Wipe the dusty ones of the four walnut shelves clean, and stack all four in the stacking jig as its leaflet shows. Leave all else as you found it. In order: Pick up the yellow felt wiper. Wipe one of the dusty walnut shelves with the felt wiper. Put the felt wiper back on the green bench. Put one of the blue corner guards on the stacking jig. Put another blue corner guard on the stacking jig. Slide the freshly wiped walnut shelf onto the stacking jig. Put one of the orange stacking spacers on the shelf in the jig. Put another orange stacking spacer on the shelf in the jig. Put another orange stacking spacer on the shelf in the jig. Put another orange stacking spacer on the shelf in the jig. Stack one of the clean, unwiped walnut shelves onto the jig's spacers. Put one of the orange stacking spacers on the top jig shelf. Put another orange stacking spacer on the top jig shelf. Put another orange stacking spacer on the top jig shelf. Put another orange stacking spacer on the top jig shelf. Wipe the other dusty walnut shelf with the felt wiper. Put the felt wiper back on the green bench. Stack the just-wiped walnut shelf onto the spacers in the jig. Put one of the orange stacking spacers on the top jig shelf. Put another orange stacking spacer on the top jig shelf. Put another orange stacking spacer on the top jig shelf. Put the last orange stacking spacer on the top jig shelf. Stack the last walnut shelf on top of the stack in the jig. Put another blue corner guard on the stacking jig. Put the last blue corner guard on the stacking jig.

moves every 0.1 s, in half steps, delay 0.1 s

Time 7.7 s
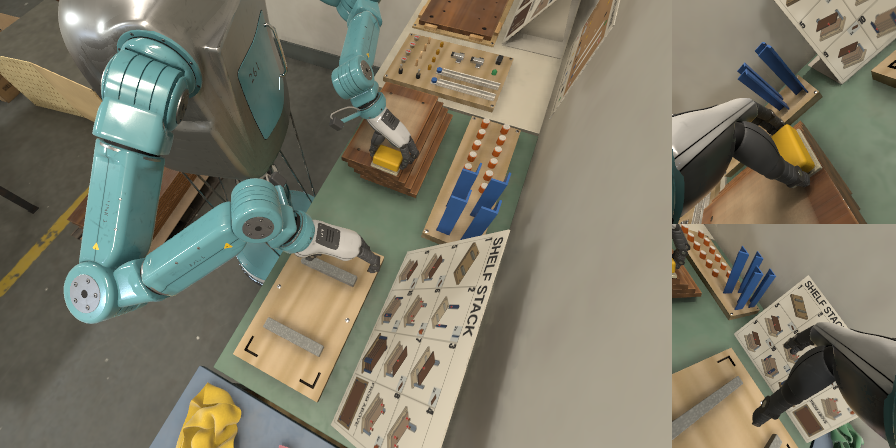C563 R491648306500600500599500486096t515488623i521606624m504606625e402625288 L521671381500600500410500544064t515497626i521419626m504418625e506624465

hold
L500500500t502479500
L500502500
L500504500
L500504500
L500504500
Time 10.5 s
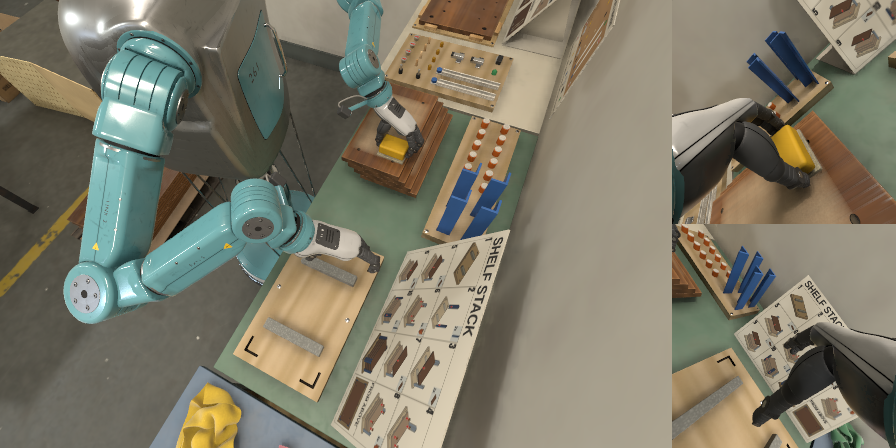C563 R491648306500600500599500486096t515488623i521606624m504606625e402625288 L526672390502600499411502545063t514498625i521420625m504419626e505624476

L523504547t501476499m500507499
L525506552
L525504552
L525504552
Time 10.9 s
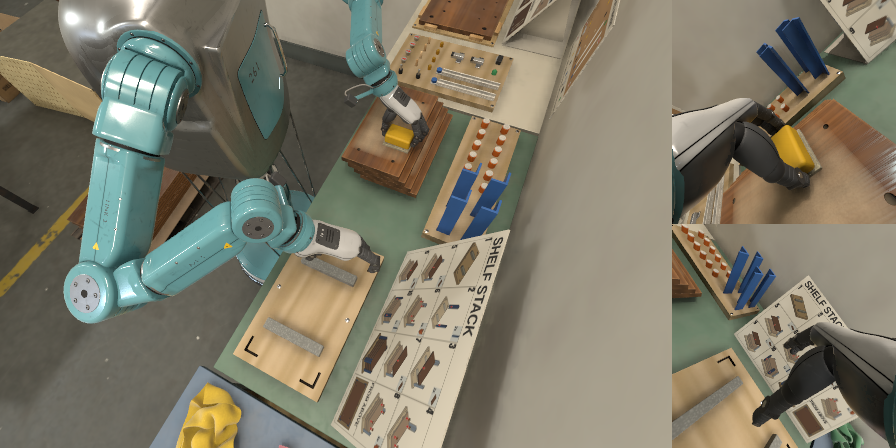C563 R491648307500600500599500486096t515488623i521606624m504606625e402625288 L531672401502600499411503545063t514498625i521420625m504419626e504623486

L525504552
L526504555
L526504555
L525506552
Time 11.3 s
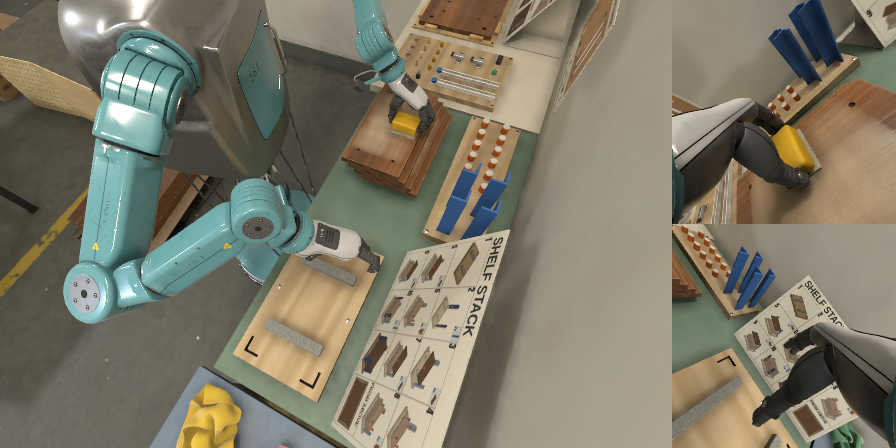C563 R491648306500600500599500486096t515488623i521606624m504606625e402625288 L537673411502600498411503545063t515498625i521420625m504419626e502620496

L525506552
L525506552
L526506555
L526506555
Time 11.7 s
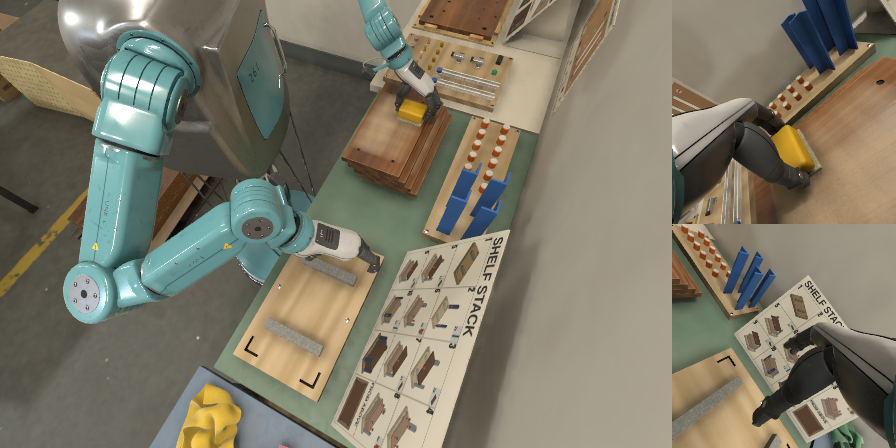C563 R491648306500600500599500486096t515488623i521606624m504606625e402625288 L541672420502600498411503545063t515498625i521420625m504419626e500618503

L526506555
L526506555
L525506552
L523506547
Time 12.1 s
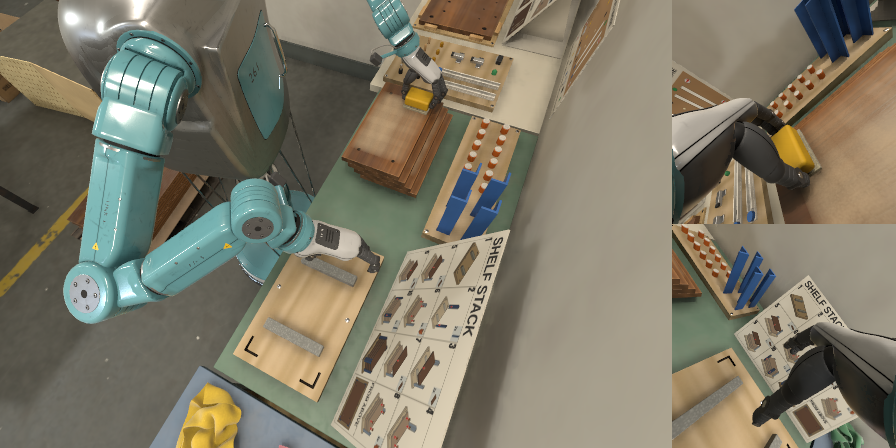C563 R491648306500600500599500486096t515488623i521606624m504606625e402625288 L547672432503600498411503545063t515498625i521420625m504419626e496615512

L517506539t502476499i499516498
L515506529
L509506521
hold
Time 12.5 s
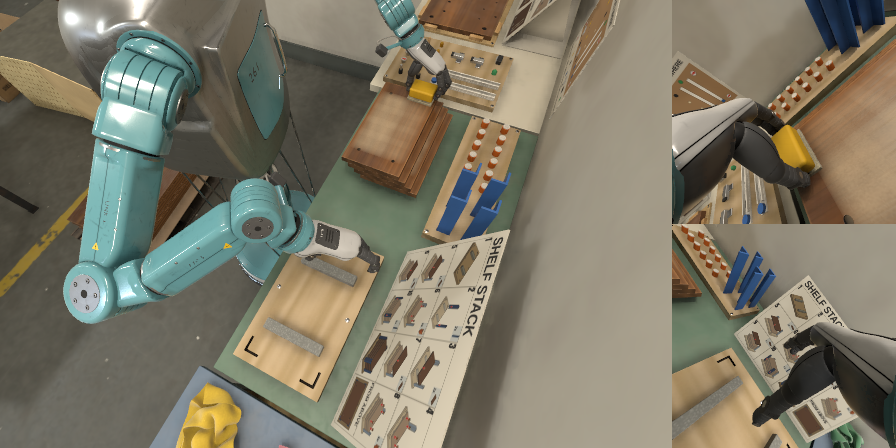C563 R491648306500600500599500486096t515488623i521606624m504606625e402625288 L550672438503600498411503545063t515497625i521420626m504419626e494613515

L502506507
L502506505
hold
hold
L501506503500498500500
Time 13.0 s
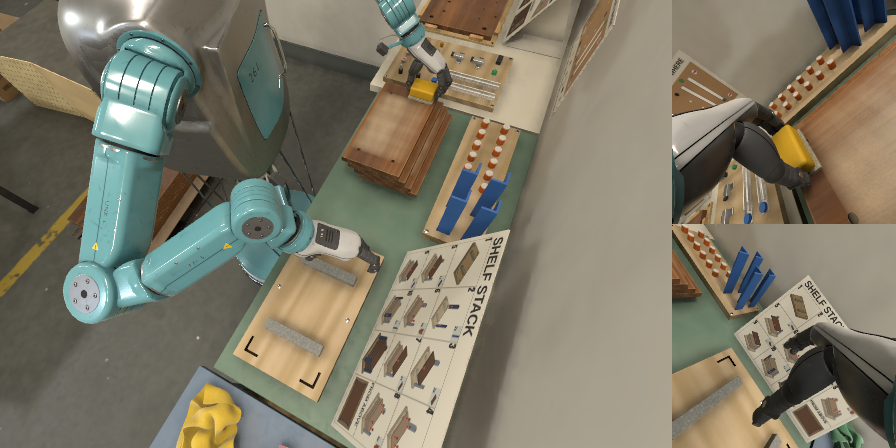C563 R491648306500600500599500486096t515488623i521606624m504606625e402625288 L550672438503600498411503545063t516497625i521420626m504419626e494613515

L501508503
hold
L499508502500500500500
L497508497
L495508492
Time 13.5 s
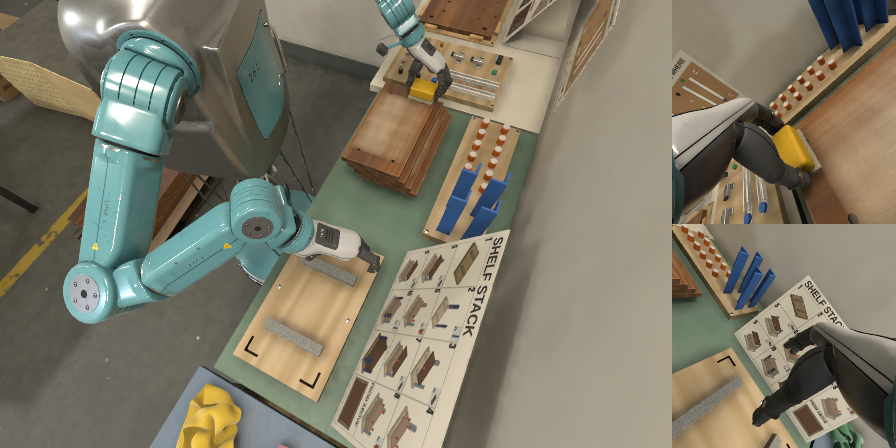C563 R491648306500600500599500486096t515488623i521606624m504606625e402625288 L550672438504600498411504545063t515498625i521420626m504419626e494613515

L490508481
L485508473
L484508470
L485508473
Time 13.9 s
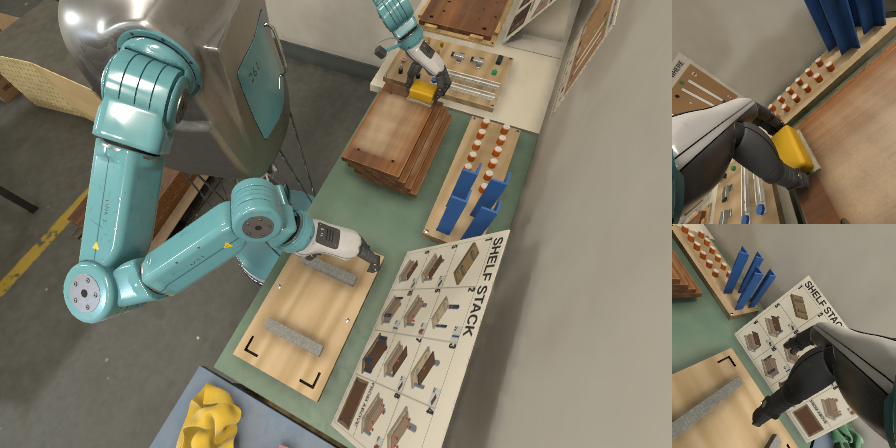C563 R491648307500600500599500486096t515488623i521606624m504606625e402625288 L549672435504600498411504545063t514498625i521420626m504419626e495615513

L485508473
L486508475
hold
L495508492
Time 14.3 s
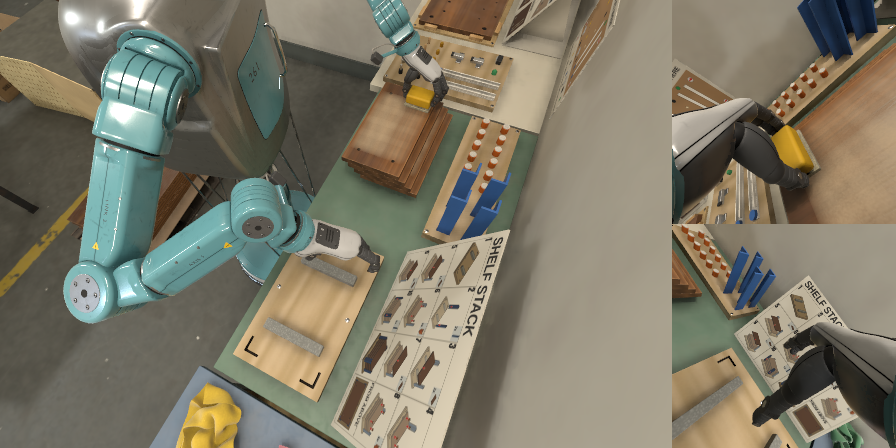C563 R491648307500600500599500486096t515488623i521606624m504606625e402625288 L547672431504600498410504544063t514498625i521420626m504419626e496616510

L495508496
hold
L496508494
L490508486
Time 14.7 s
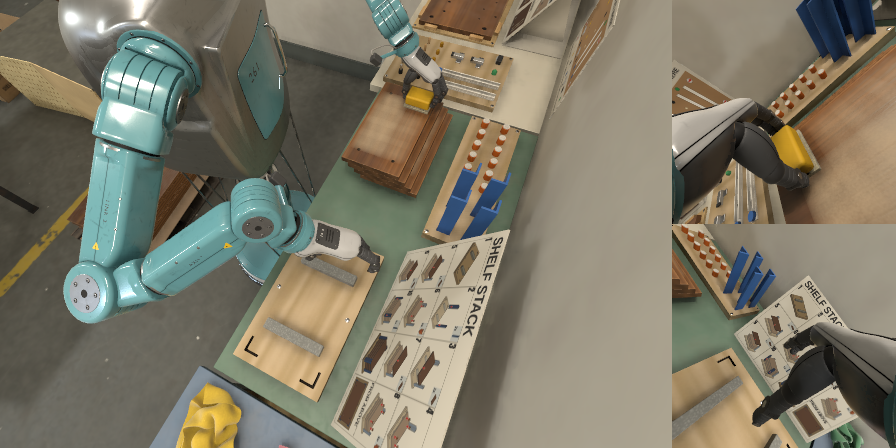C563 R491648307500600500599500486096t515488623i521606624m504606625e402625288 L546672430504600498411504544063t514498625i521420626m504419626e496617510

L484508475
L480508462
L477508455
L474508451
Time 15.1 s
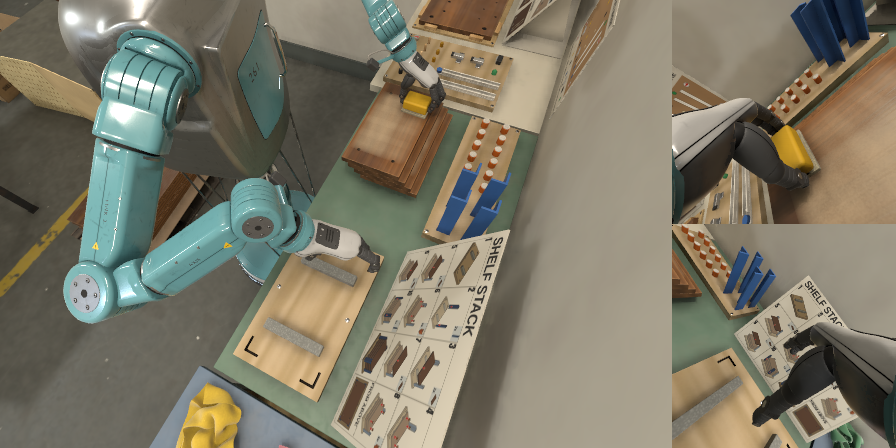C563 R491648307500600500599500486096t515488623i521606624m504606625e402625288 L543672424504600498410504544063t514498625i521420626m504419626e498619506

L474508451
L473508453
L473508453
L474508451
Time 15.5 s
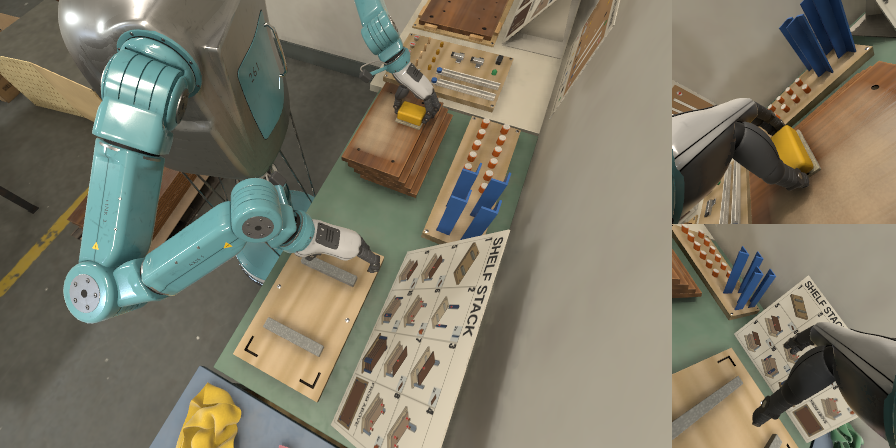C563 R491648307500600500599500486096t515488623i521606624m504606625e402625288 L538672414504600498410504544063t514498625i521420626m504419626e500622499

L474508451
L474508451
L475508452t504475499
L475508454
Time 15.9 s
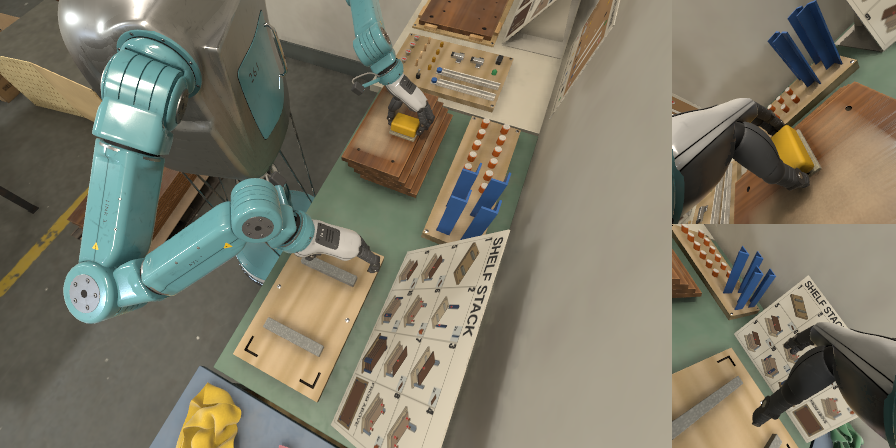C563 R491648306500600500599500486096t515488623i521606624m504606625e402625288 L534673404503600498411504545063t515498625i521420626m504419626e501626490

L477506455
L477506455
L477506455
L477506455
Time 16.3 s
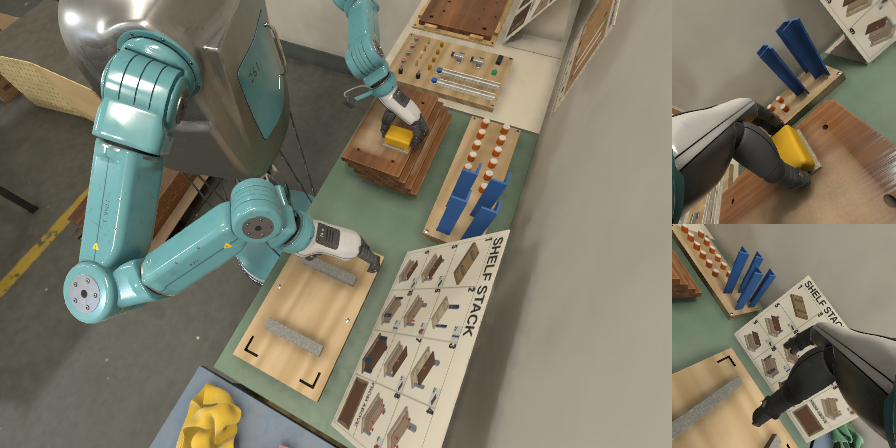C563 R491648307500600500599500486096t515488623i521606624m504606625e402625288 L529673395503600498411504544063t516497625i521420626m504419626e502628481

L477506455
L477506455
L476506457
L479506460
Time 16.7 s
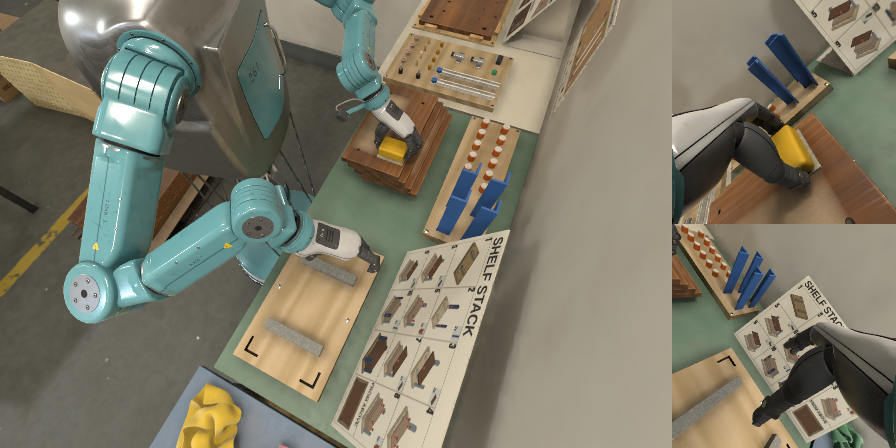C563 R491648307500600500599500486096t515488623i521606624m504606625e402625288 L524673386504600498410504544063t515497625i520420626m504419626e502630472

L481508465
L484508475
L487508482
L492508488
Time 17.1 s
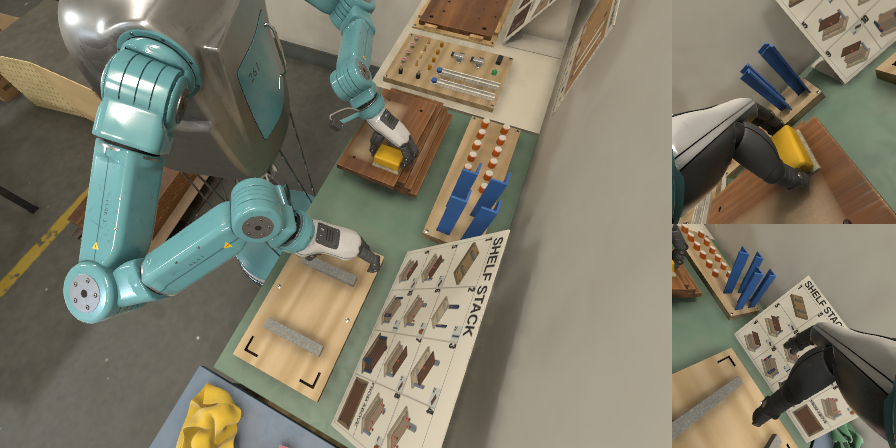C563 R491648307500600500599500486096t515488623i521606624m504606625e402625288 L522673381504600498411504545063t514497625i520420626m504419626e501631467

hold
hold
hold
L497508497
L497506497
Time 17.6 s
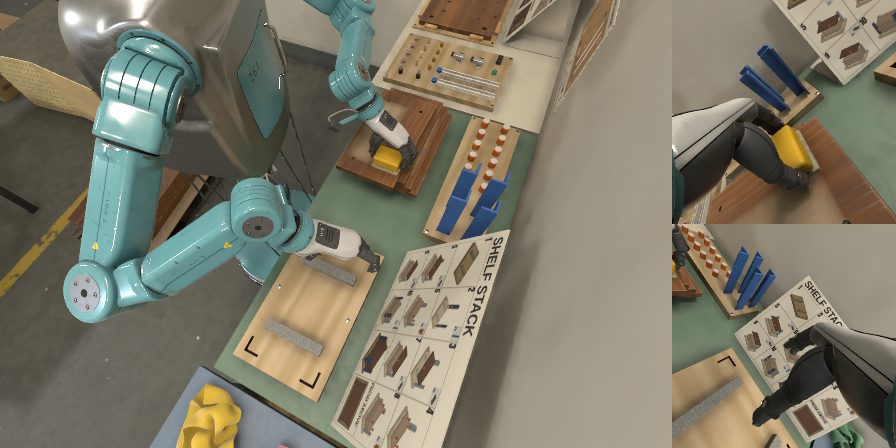C563 R491648307500600500599500486096t515488623i521606624m504606625e402625288 L522673381504600498410504544063t514497625i520420626m504419626e501631466

hold
L496504494
L488504487
L483504477
L475504471
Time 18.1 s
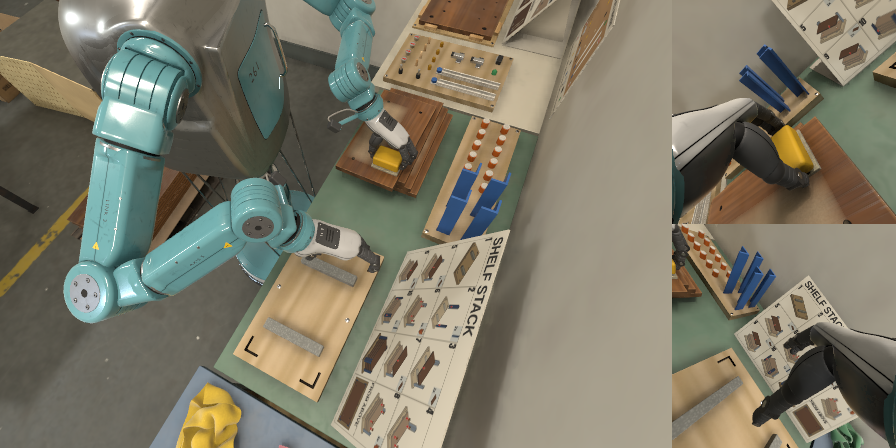C563 R491648307500600500599500486096t515488623i521606624m504606625e402625288 L521672379504600498411504545063t514497625i521420626m504419626e501632464

L468506473
L462506488
L457506505
L453506516
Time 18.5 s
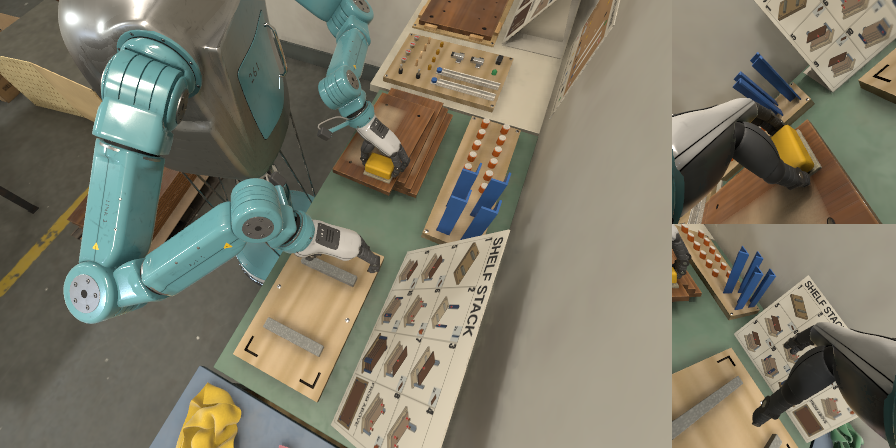C563 R491648306500600500599500486096t515488623i521606624m504606625e402625288 L514672375504600498411504545063t516497625i521420626m504419626e499634461

L453506523
L454506525
L460506527
L475508531
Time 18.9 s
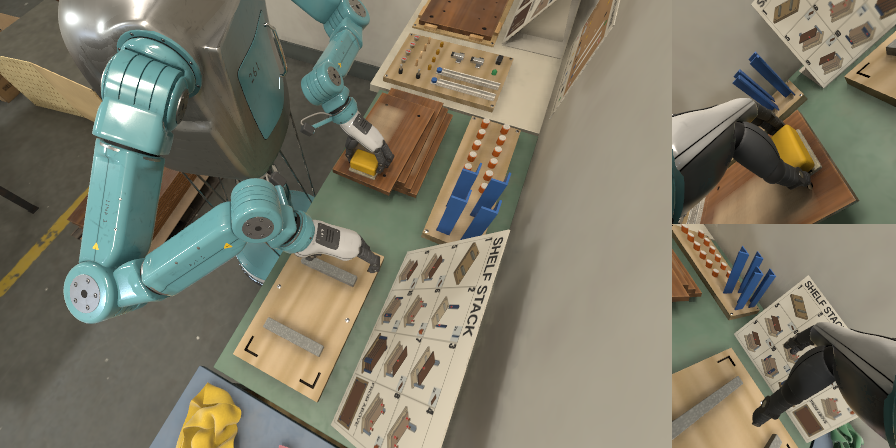C563 R491648306500600500599500486096t515488623i521606624m504606625e402625288 L505672380504600498411504545063t516497625i521420626m504419626e496637464

L492508538
L507506543
L518506548t499476499
L525506548
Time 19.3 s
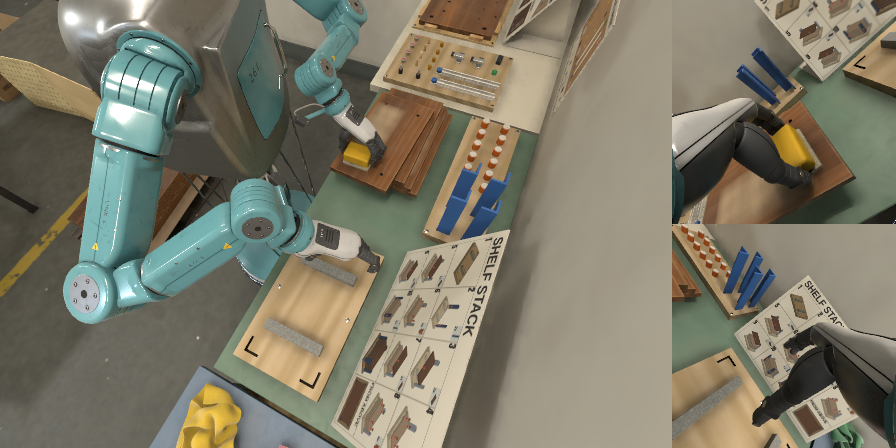C563 R491648306500600500599500486096t515488623i521606624m504606625e402625288 L504672386503600497411504545063t517497625i521420626m504419626e496637470

L525506548
L525506548
L525506548
L526506549
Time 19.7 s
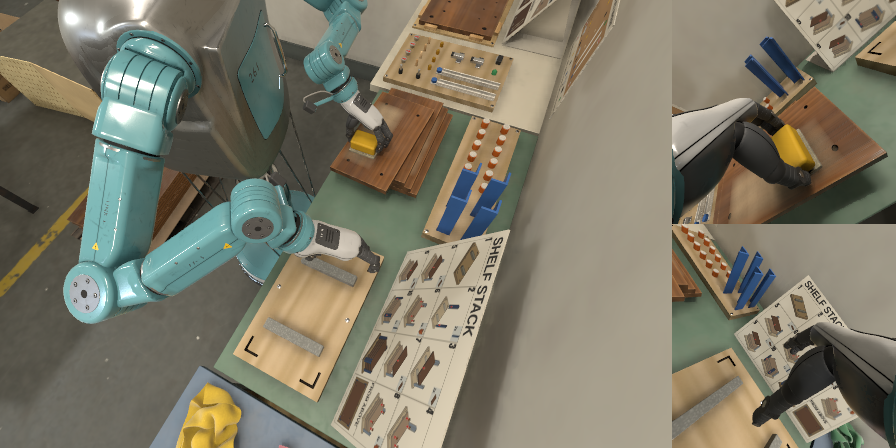C563 R491648306500600500599500486096t515488623i521606624m504606625e402625288 L508672395503600498411504545063t517497625i521420626m504419626e496636480

L526506549
L526506549
L525506548t498476499m501506499
L525506548
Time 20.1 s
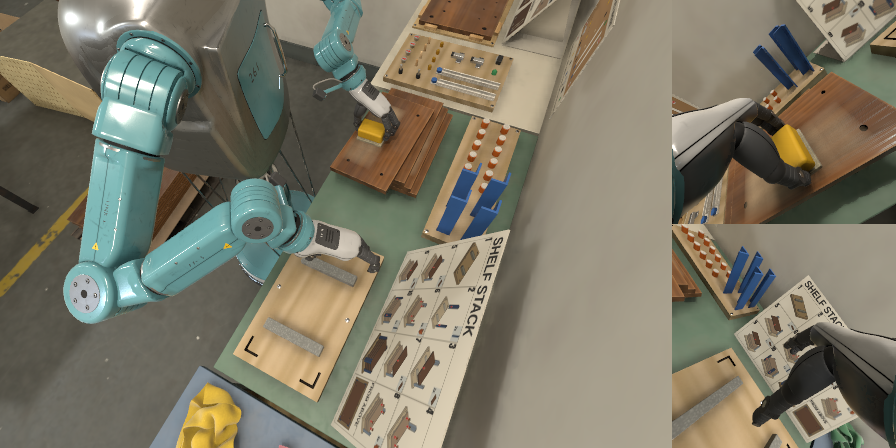C563 R491648306500600500599500486096t515488623i521606624m504606625e402625288 L514672406503600498411504545063t517497625i521420626m504419626e495632493

L525506548
L524506550
L524506550
L525506548
